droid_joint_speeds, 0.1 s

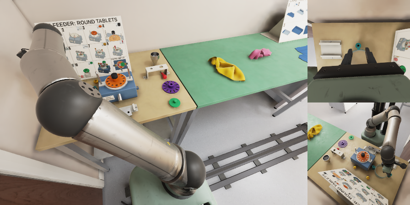R joints 112 -40 123 72 52 82 -82, 501 418 96, -3 34 -94, 100 9 0, 40. Torso joints 330. Base. Camera 4 128 485, 59 -18 -79, -29 -96 0

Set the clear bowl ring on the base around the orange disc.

[-0.02, -0.03, 0.01, 0.04, 0.02, -0.06, -0.02, 0.64, -0.001, 0.000, 0.000, 0.00]
